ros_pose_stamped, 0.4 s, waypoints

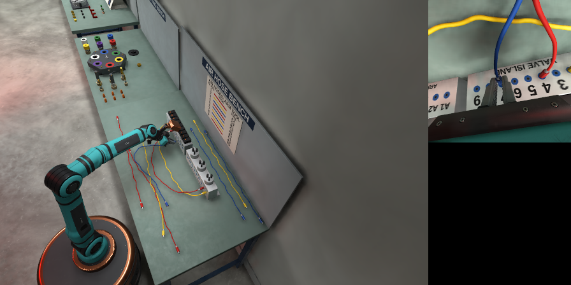R 780 169 62, 66 -13 -74, 20 98 0, 12. Base. Camera 204 -811 1450, 45 45 -77, 78 -62 9
pose: {position: {x: 0.7804, y: 0.1695, z: 0.0617}, orientation: {x: 0.095, y: 0.928, z: -0.036, w: 0.358}}
gripper: {position: 0.0122}
base: {forward: 0.0000, left: 0.0000, turn_left: 0.000}

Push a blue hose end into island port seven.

pose: {position: {x: 0.7843, y: 0.1686, z: 0.0599}, orientation: {x: 0.095, y: 0.928, z: -0.036, w: 0.358}}
gripper: {position: 0.0002}
base: {forward: -0.0001, left: 0.0000, turn_left: 0.000}
